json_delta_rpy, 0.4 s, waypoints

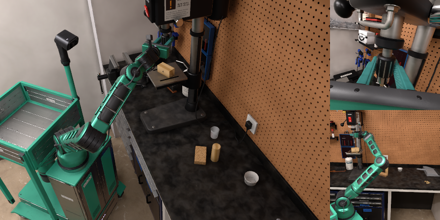R 654 414 564, -2 100 -9, 100 2 0, 43. Camera 1186 -859 1329, -29 68 -68, 92 39 -1

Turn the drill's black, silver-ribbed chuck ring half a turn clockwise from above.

{"arm": {"position": {"x": 6.2, "y": -0.2, "z": -0.2}, "rotation": {"roll": 0.1, "pitch": 0.1, "yaw": -17.5}, "grip": 0.25}}
